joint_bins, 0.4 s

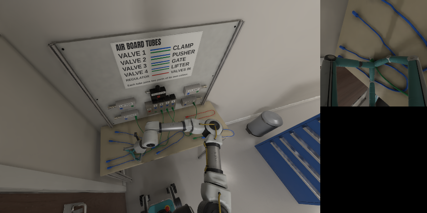R joints 102 35 -91 112 -89 57 -1, 492 112 -5, 11 53 -84, -17 -82 -54, 0, tips 0 -3 164, 7 3 167, -8 -1 166. Torso joints 206. Base. Head -16 53. Camera 216 -27 867, 57 -17 -80, -28 -96 0

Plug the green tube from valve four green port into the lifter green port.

127 128 128 128 127 127 128 33 128 116 130 138 135 130 117 133 130 128 128 128 128 128 128
